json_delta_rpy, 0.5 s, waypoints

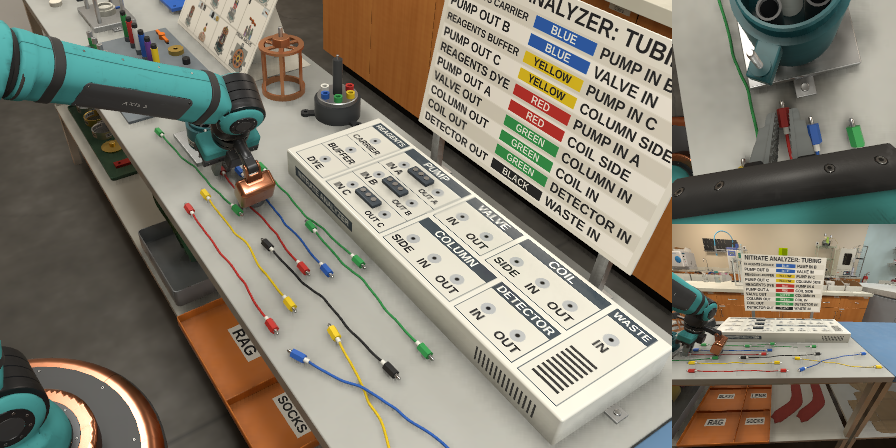R 591 110 18, 5 48 -87, 99 -12 0, 14. Camera 105 -848 769, 48 59 -65, 78 -63 0

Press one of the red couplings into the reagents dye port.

{"arm": {"position": {"x": 0.3, "y": -0.3, "z": 14.8}, "grip": 0.00}}
